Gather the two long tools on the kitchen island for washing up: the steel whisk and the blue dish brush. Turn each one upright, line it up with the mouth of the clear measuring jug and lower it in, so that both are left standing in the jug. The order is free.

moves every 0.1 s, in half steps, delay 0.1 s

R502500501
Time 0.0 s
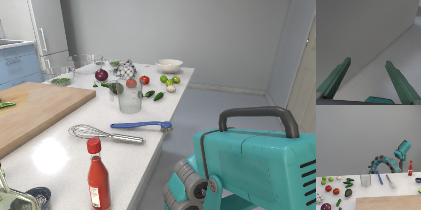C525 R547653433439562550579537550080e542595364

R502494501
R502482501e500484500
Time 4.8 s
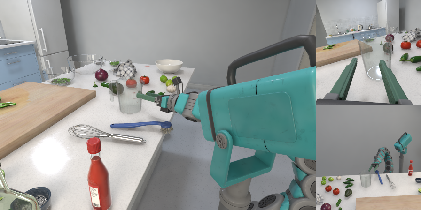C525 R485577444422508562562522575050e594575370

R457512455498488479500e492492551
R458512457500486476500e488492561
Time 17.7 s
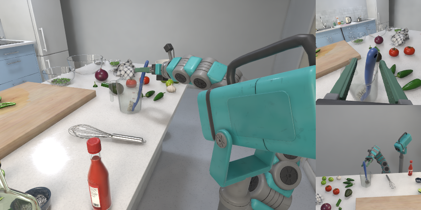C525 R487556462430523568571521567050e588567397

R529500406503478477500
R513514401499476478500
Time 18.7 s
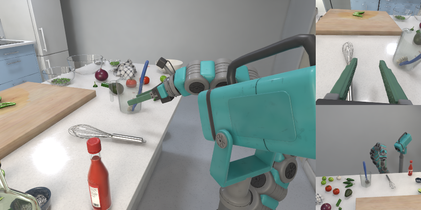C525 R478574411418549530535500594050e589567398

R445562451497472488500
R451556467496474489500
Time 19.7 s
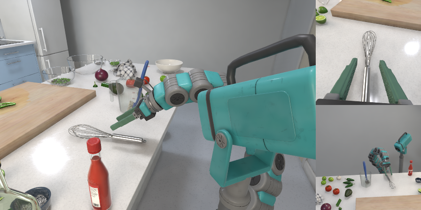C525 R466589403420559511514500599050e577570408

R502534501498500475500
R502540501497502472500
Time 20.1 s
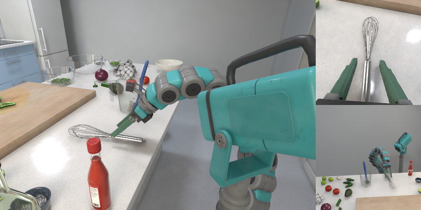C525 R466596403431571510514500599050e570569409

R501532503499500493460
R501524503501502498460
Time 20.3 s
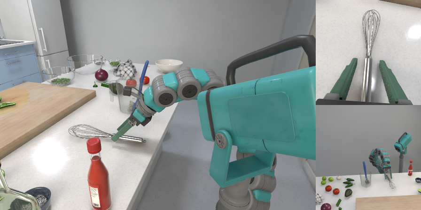C525 R466600404433574510514500599050e568569409

R502514501500500500460
R501504498500500500462
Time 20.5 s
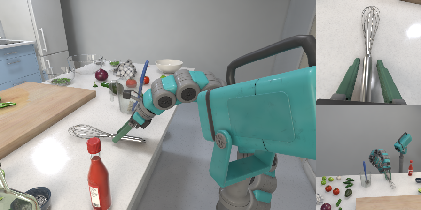C525 R466603404434574510515499599034e568570410

hold
hold
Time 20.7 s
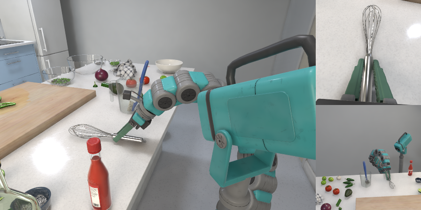C525 R466603404434574510515500599020e568571410

hold
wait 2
R500474500501500512500
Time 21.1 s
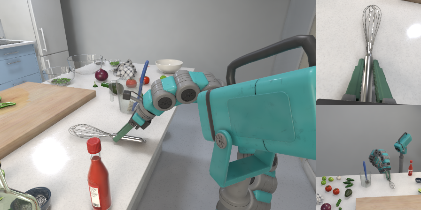C525 R466603404434574510515500599019e568571410

R497450501502502521500
R499446502493512521500
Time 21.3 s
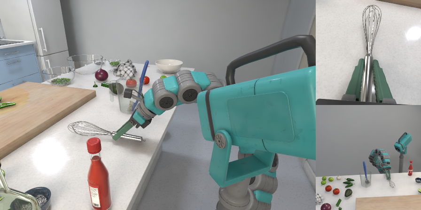C525 R465599404430570511515499599019e569571409

R501456503484524517500
R500460504481530513500
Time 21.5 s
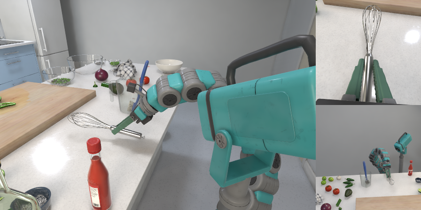C525 R465593404426565514524507597019e573568406

R498460504479530513500
R498460504478528514500
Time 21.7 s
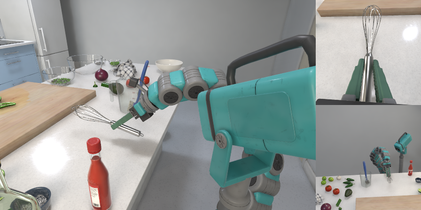C525 R465589404425564517532513594019e574567403

R500462504477528516500
R502462505477528516500
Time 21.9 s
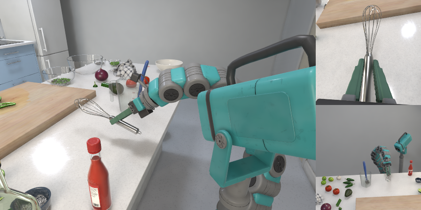C525 R465585405423561520541523588019e574565400

R500460504477526516500
R500460504477526516500
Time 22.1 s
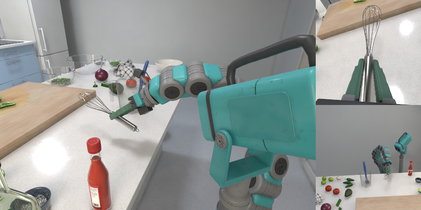C525 R465581405422558523549533581019e575563396

R502460505477524518500
R502458505475524517500
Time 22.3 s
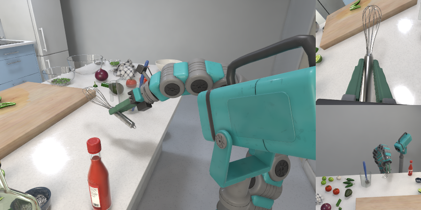C525 R464577405421556526554543572019e576561392

R501460507475524517500
R501462507477524518500
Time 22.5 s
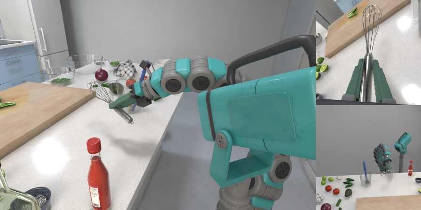C525 R465572406420554527557553562019e576560390

R503462508476524520500
R502462510474524519500
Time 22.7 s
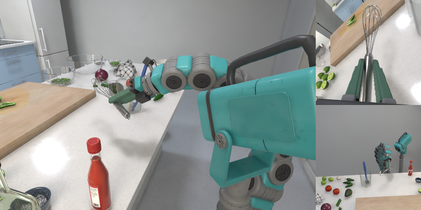C525 R465567407419550531558565549019e577558385

R502462510475522517500
R502462510475522517500
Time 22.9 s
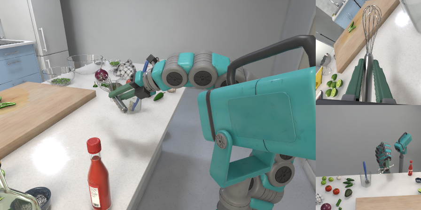C525 R465563408419548533558573537019e576557382

R501462512474522519500
R501464512474522519500
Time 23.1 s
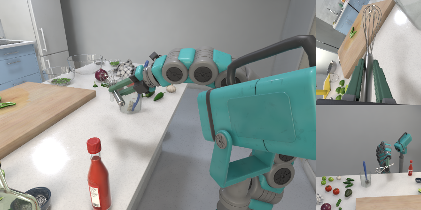C525 R465560409418546535556578527019e576557381

R505462513476522520500
R505462513475522522500
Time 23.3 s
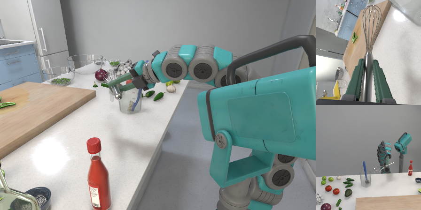C525 R465556410418544537552584515019e575556379

R505462513473520521500
R506464516474520519500
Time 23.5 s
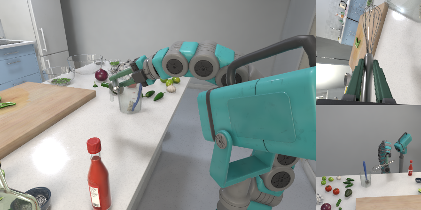C525 R466551412418541540544590499019e574554376

R505466518474522519500
R503466519476522520500
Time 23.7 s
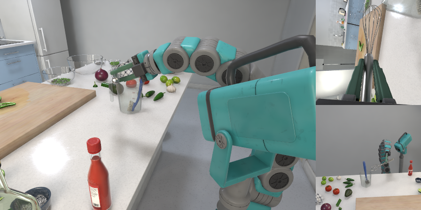C525 R466547413419539543537592486019e573553374

R504464519475520522500
R507464523475520522500
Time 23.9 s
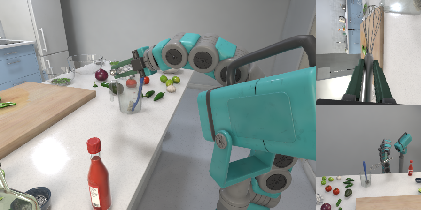C525 R466544415419538545531592477019e572553373

R508466526475520522500
R505468524475520522500
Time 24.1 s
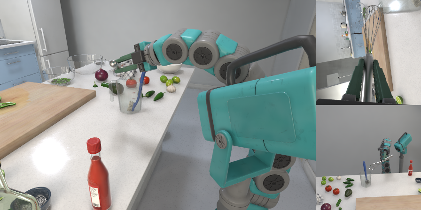C525 R467541417420536548521592466019e571552372

R506468525475520522500
R508472527475520522500
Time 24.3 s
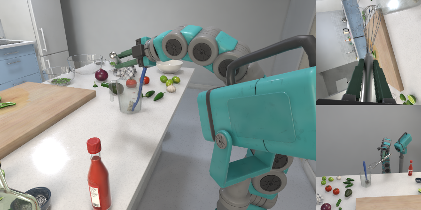C525 R468536420421534551508588454019e568551371

R507474529475520522500
R508476532477520523500
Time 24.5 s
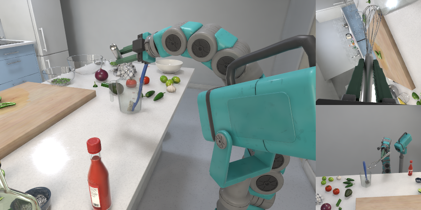C525 R468534423422533553500585447019e567551370

R510476533477522523500
R511476534476520524500
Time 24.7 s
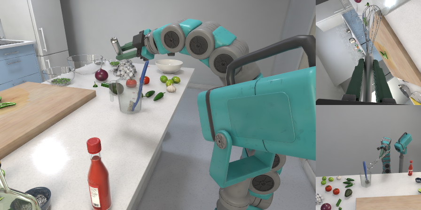C525 R469532426423532556489579440019e565550370

R509480535476520524500
R508484536477520523500
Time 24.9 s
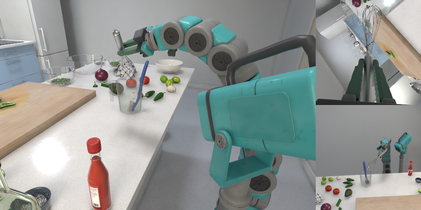C525 R470529431425530559474569433019e562550371

R506484536477520523500
R508484536476520524500
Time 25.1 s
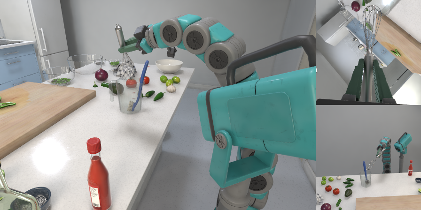C525 R470527434427529562463560429019e560550371

R510484537476518524500
R509486539478518525500
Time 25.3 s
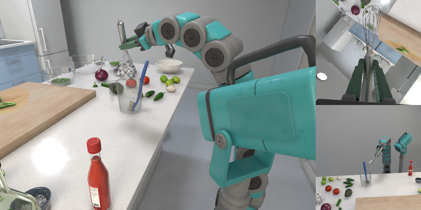C525 R471525438429529564453549427019e557549372

R507486538478520525500
R506488536478520525500
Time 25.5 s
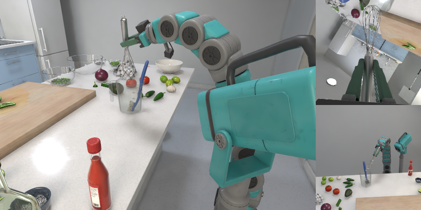C525 R472524442431528567444538427019e555549373

R505488537478518525500
R505490537479516523500
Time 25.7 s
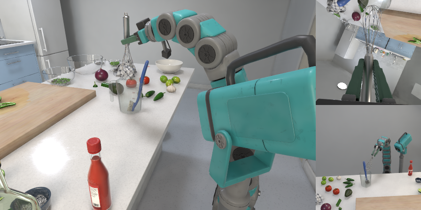C525 R472523446434528569436526428019e552549375

R505490533481516522500
R505492524487512518500
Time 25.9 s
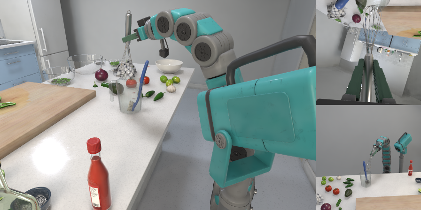C525 R472522449435528571431517430019e551549376

R504496515491508511500
R503498508
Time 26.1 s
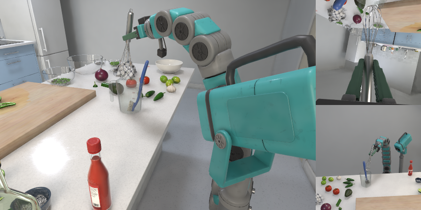C525 R473522452436527572427509432019e548549378

hold
hold
